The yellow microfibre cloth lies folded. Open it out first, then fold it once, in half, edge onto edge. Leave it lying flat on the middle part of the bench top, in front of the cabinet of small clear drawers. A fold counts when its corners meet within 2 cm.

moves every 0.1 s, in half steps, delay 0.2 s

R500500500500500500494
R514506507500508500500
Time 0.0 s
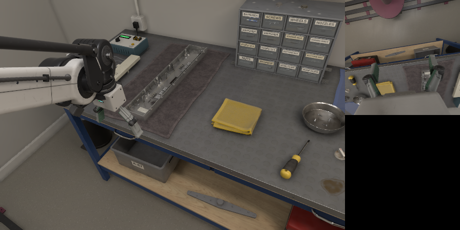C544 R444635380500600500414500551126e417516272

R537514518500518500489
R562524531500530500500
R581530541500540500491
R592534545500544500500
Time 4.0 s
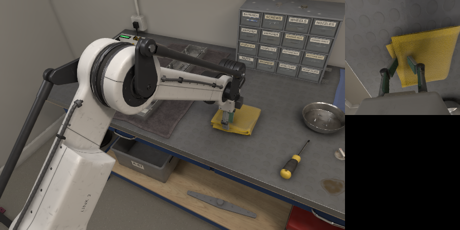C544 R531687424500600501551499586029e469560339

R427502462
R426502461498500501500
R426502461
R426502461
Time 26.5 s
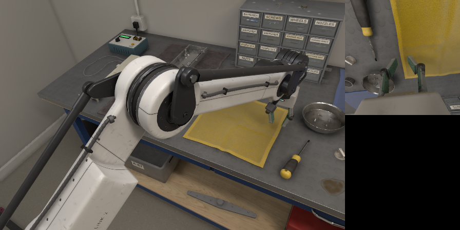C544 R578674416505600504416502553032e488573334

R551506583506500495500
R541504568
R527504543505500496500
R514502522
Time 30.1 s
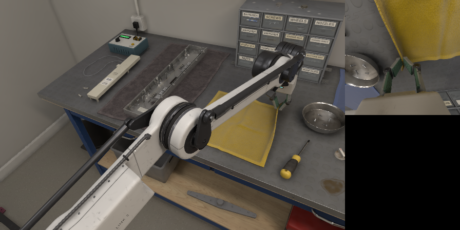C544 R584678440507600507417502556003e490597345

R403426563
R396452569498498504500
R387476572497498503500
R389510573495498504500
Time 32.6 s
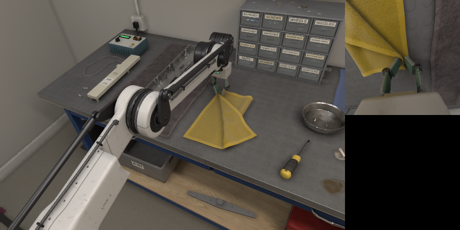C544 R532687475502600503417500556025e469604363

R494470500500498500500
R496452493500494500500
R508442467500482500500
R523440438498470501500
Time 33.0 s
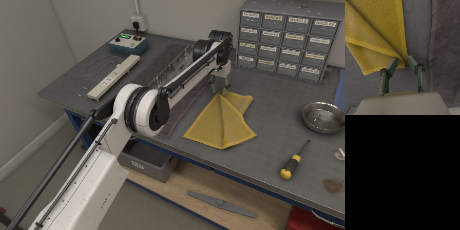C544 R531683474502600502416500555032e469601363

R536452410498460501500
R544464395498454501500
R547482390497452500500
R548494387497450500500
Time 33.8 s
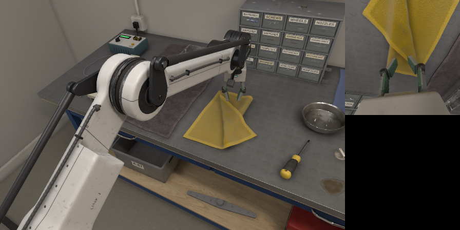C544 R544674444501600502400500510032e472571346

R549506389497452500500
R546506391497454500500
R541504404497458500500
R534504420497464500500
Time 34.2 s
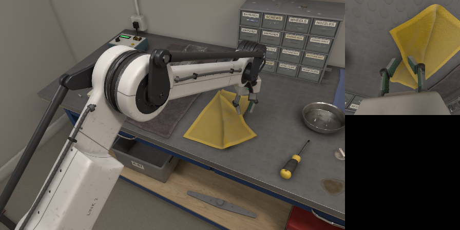C544 R551675425500600501402501482032e475564337

R522502449
R512502474498488501500
hold
hold
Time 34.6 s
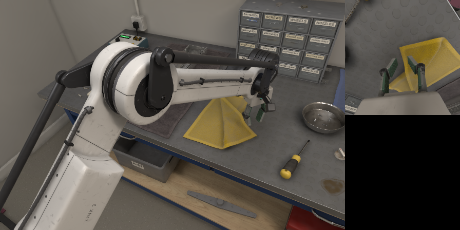C544 R555675415500600500406500467032e477560332

hold
hold
R498518501500496500500
R497536503500492500500
R495554504500488500500
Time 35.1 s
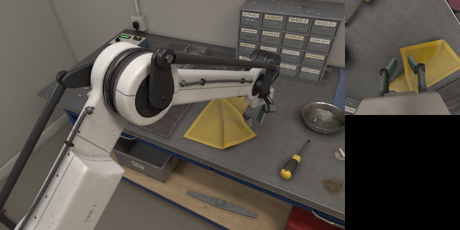C544 R555676415500600500406500466032e477561333

R495562507500486500500
R495560504
R497554503
R498538501
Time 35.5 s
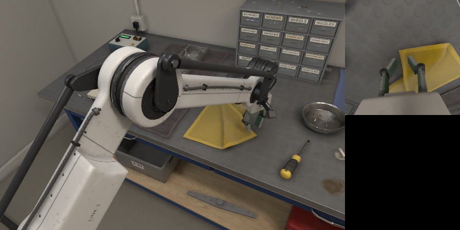C544 R555685416500600500409500460032e479565335

R500522500500498500489
R497510500
R495506497500500500478
R493506498
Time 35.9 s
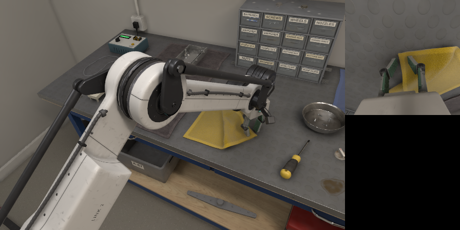C544 R554690416500600500409500458026e480567336

R493506498500500500493
R492506497500500500495
R492506497
hold
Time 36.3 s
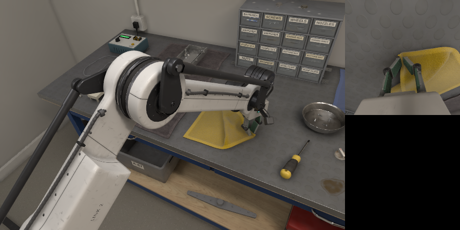C544 R553690415499600500409499459005e480567336

hold
R499506498500500500490
hold
hold
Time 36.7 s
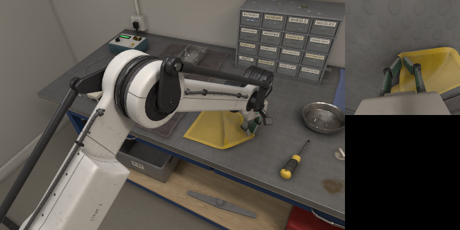C544 R553690415500600500409500459005e479566336

R489482502500508500500
R477458507500516500500
R461428513500526497500
R449408515500532497500
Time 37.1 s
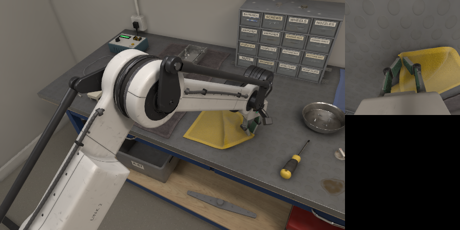C544 R551688415499600500408499462004e478565336

R435404517500540500500
R424410519500544500500
R414426517500548500500
R410444515500548500500
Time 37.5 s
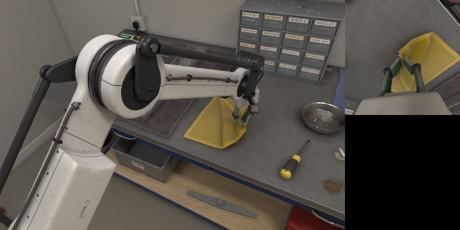C544 R542673418500600500402500481004e470554333

R403468510501548502500
R400490507501548502500
R396514503500548503500
R397534500498548501500
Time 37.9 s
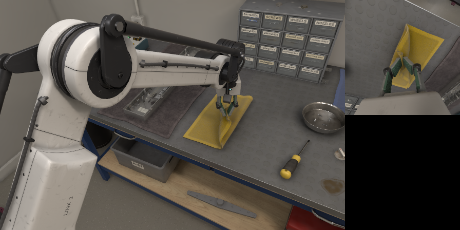C544 R526666420501600500400501508004e461547330

R398556496498548501500
R401570493500546500500
R410578491500544500500
R420578490500538500500
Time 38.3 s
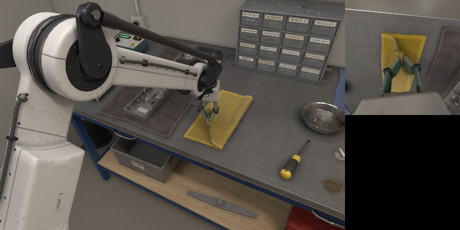C544 R510674420501600500406500534004e455545332

R437568491500532503500
R452554494500524503500
R472534495498516501500
hold
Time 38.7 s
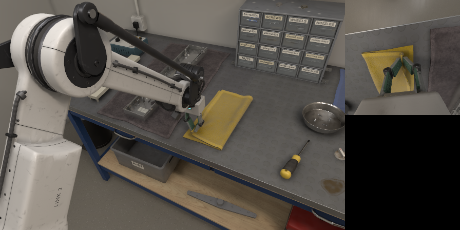C544 R498685419500600500414500552004e452547335

hold
hold
hold
hold
R496500501
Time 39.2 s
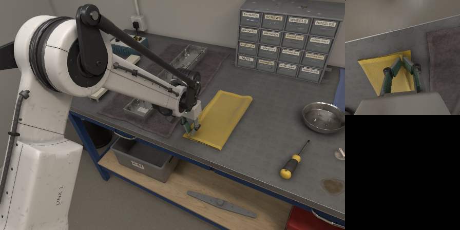C544 R496687419500600500416500555004e452548337

R494500502501500502514
R494498502
R497496503500500500524
R497492503
R495486504
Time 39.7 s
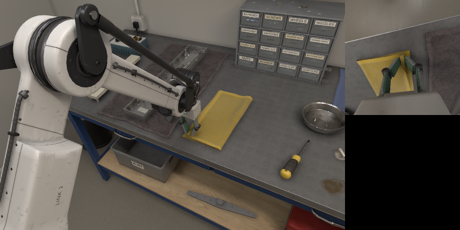C544 R496687419500600500416500555029e452547336

R493468504
R490446504500500500507
R489416499
R489394494500500500513
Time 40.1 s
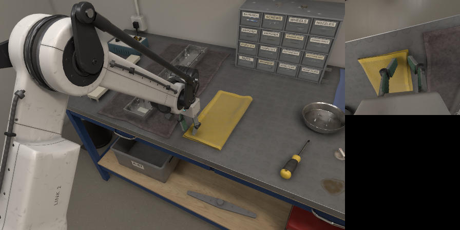C544 R495683420500600500416500555038e450545335

R490376485
R489372478500500500531
R484390466
R482418458500500500540
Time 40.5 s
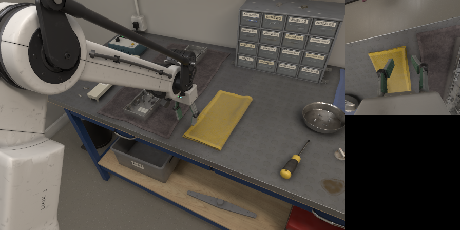C544 R493664418500600500416500555057e445536325

R478452450500500500532
R478476447500500500540
R478492447500500500529
R481498450
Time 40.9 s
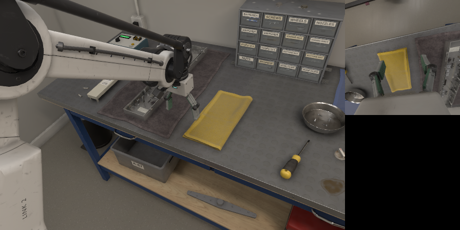C544 R490653410500600500416500555111e440529315

R485500465
hold
hold
hold
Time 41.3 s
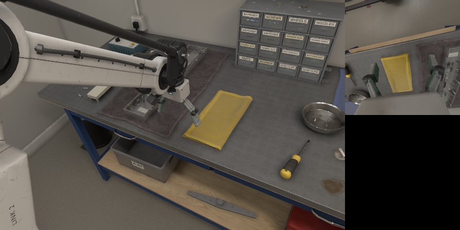C544 R487653404500600500416500555126e438527310

hold
hold
R500500500
hold
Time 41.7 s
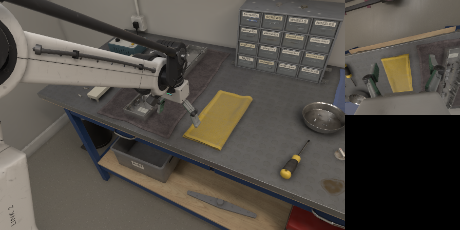C544 R487653404500600500416500555126e438527310

hold
hold
hold
hold
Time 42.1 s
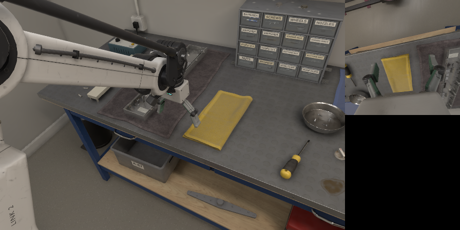C544 R487653404500600500416500555126e438527310

done
